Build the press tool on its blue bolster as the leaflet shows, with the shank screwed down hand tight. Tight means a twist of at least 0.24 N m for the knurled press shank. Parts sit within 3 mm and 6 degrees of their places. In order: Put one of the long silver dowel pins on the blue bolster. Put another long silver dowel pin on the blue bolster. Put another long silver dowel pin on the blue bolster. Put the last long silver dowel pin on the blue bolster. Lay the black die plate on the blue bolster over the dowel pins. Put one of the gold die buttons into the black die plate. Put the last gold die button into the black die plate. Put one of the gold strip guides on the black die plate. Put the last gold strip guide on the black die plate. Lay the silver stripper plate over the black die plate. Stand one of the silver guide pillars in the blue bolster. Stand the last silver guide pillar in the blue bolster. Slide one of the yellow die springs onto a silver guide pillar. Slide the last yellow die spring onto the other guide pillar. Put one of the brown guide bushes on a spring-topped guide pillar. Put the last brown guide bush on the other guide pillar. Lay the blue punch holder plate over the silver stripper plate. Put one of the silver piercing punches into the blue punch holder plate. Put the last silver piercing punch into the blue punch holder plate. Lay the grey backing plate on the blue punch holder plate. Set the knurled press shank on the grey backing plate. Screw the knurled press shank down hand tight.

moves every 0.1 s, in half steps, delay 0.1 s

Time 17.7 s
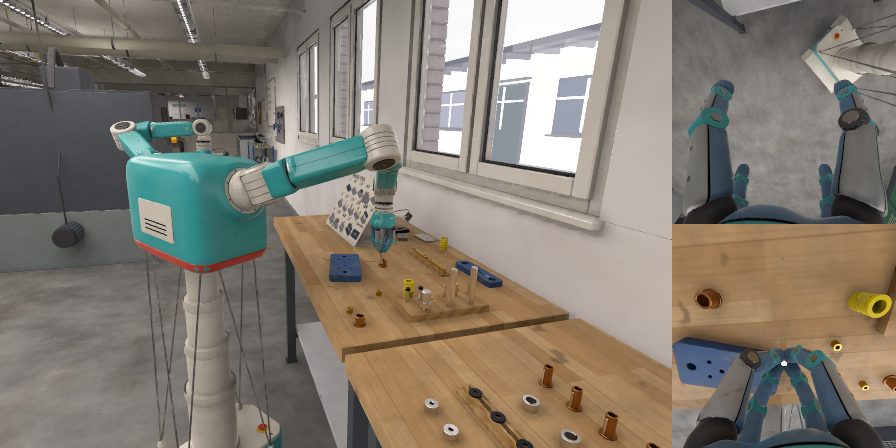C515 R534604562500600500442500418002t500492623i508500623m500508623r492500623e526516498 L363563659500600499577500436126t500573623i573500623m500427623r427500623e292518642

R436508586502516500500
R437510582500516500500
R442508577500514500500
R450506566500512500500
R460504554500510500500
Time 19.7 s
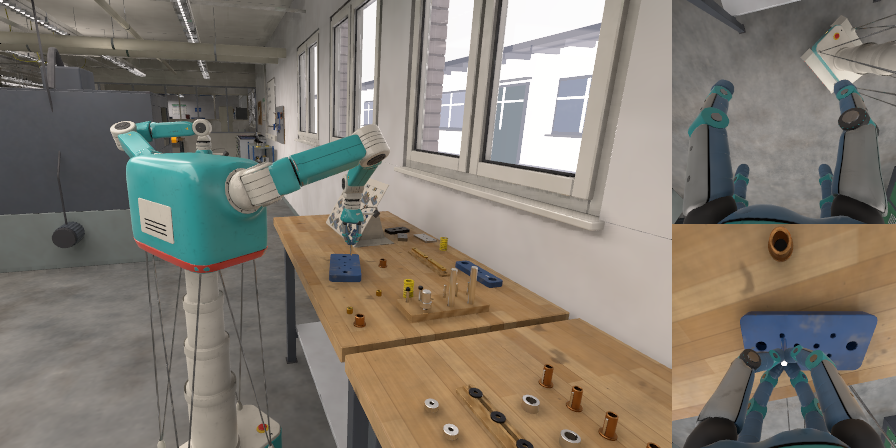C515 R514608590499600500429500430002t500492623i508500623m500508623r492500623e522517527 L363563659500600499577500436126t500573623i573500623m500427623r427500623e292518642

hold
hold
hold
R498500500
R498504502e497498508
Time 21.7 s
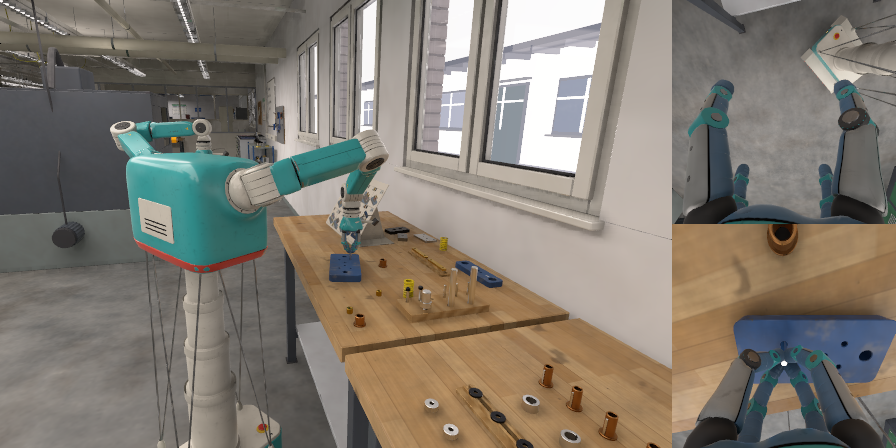C515 R513616590500600500429500430002t500492623i508500623m500508623r492500623e522521531 L363563659500600499577500436126t500573623i573500623m500427623r427500623e292518642

R500508500t500510494
R500506498
hold
hold
Rt500505497i492500495m500492495r508500495
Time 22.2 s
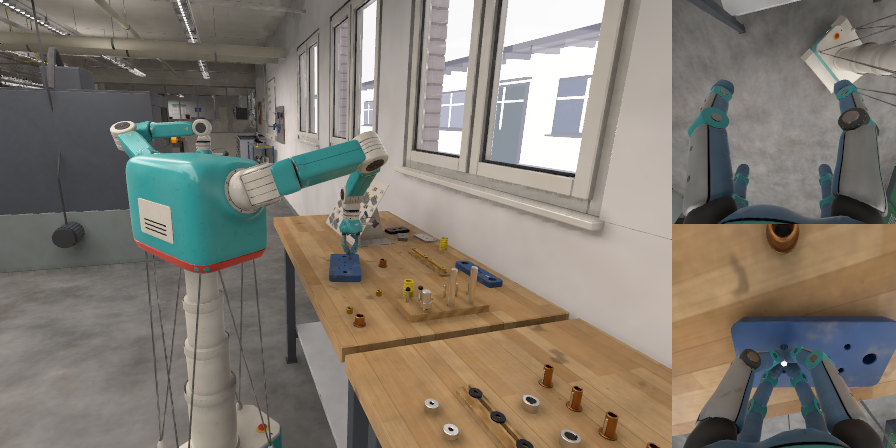C515 R513617590500600500429500430003t500492623i508500623m500508623r492500623e522522531 L363563659500600499577500436126t500573623i573500623m500427623r427500623e292518642

Rt500501500i499500500m500499500r501500500
Rt500499500i501500500m500501500r499500500
Rt500497500i503500500m500502500r497500500
Rt500496499i504500499m500503499r496500499
R498498500t500496500m500504500
Ri503500500r497500500
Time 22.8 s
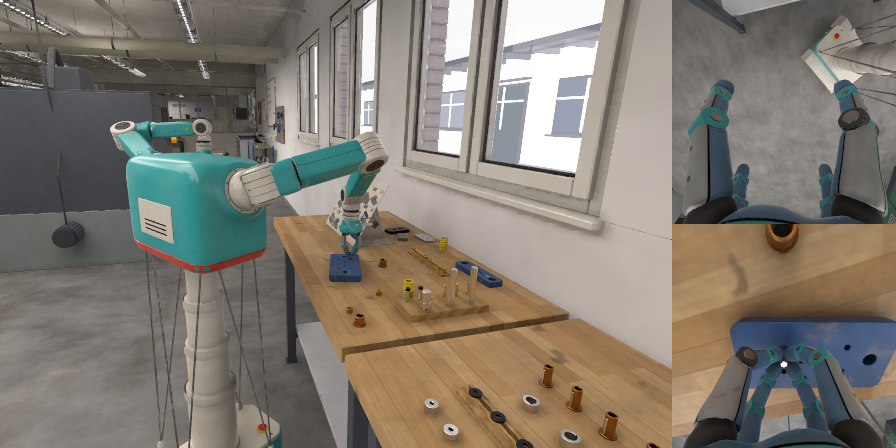C515 R513618590500600500429500430011t500488623i512500622m500512623r488500623e522522532 L363563659500600499577500436126t500573623i573500623m500427623r427500623e292518642

hold
hold
hold
hold
hold
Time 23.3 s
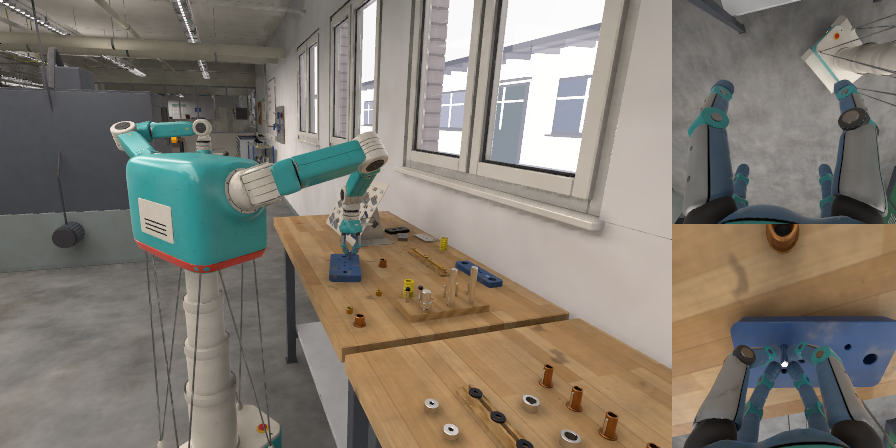C515 R513618590500600500429500430014t500486623i513500623m500514623r486500623e522522532 L363563659500600499577500436126t500573623i573500623m500427623r427500623e292518642

hold
Rt500499500
hold
hold
R500472498
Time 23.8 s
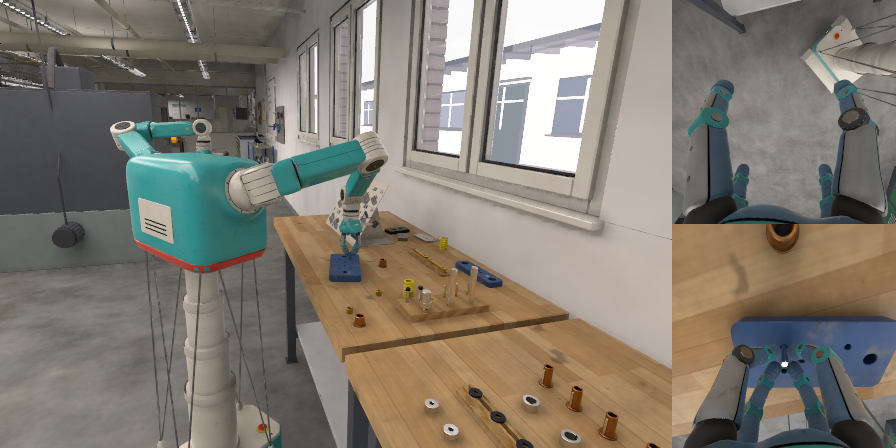C515 R513618591500600500429500430015t500486623i513500623m500514623r486500623e522522532 L363563659500600499577500436126t500573623i573500623m500427623r427500623e292518642

R505450493t500498500i503500500m500503500r497500500
R523450472500498500500
R542462446500496500500t500498500
R557478427500494500500
R565490418500494500500
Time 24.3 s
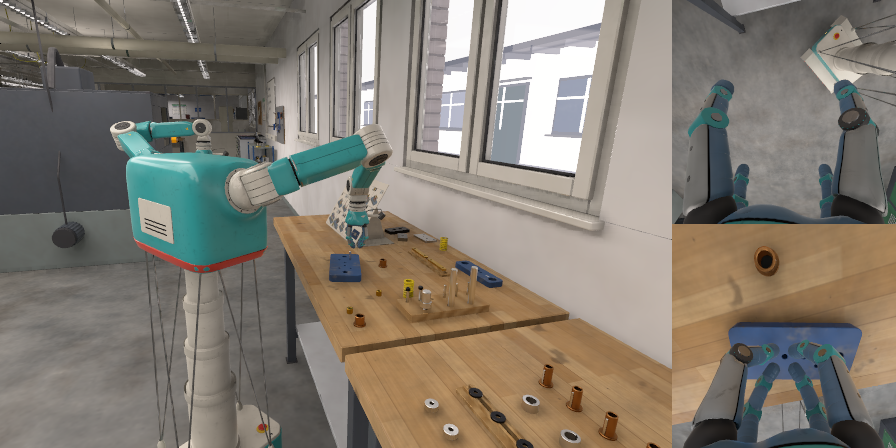C515 R524607578500600500431500428020t500483623i516500623m500517623r484500623e525517518 L363563659500600499577500436126t500573623i573500623m500427623r427500623e292518642

R567496418500494502500e510496419
R567496418500494502500
R569494419500494500500
R569494417498494500500
R567494416500494500500
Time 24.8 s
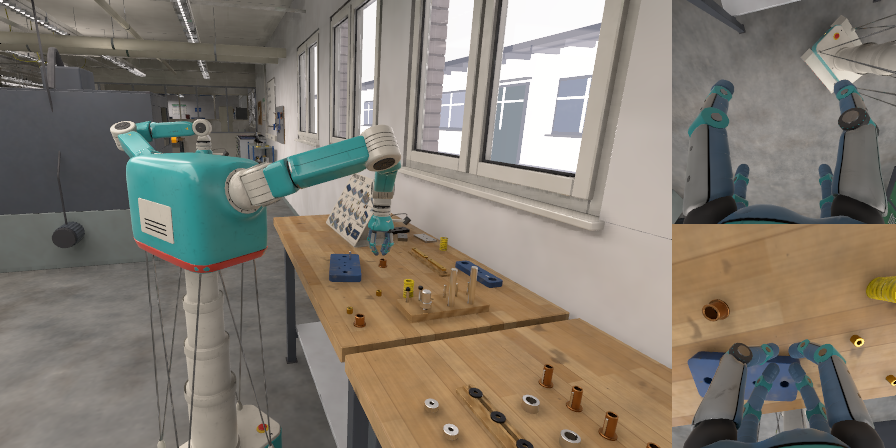C515 R541607558499600500435499424020t500483623i516500623m500517623r483500623e527518496 L363563659500600499577500436126t500573623i573500623m500427623r427500623e292518642

R567494416500494500500
R567494418500494500500
R569494419500494500500e491504456
R567496418500494500500
R567494420500494498500
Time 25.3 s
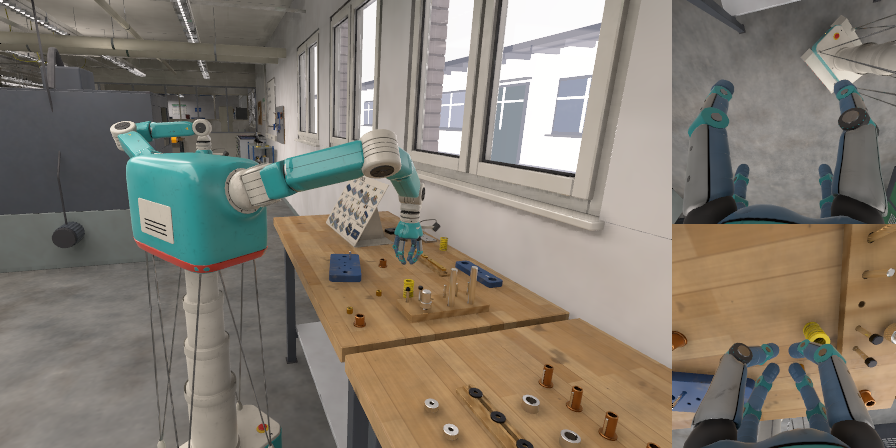C515 R560606536499600500439500421020t500483623i516500623m500517623r483500623e524520481 L363563659500600499577500436126t500573623i573500623m500427623r427500623e292518642

R564494422500494498500
R561494427500494500500
R551496438
R541496448500496500500
R531496463
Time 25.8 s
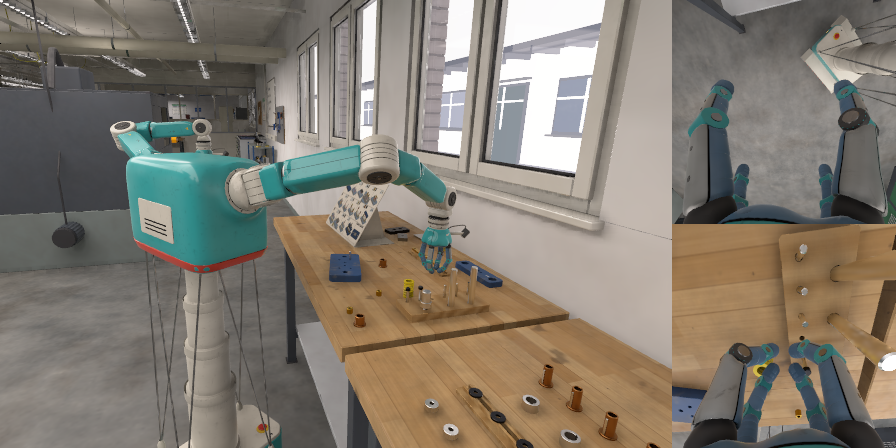C515 R575605518499600500443500418020t500483623i516500623m500517623r483500623e523523476 L363563659500600499577500436126t500573623i573500623m500427623r427500623e292518642

R521496473
hold
R503498496
hold
hold
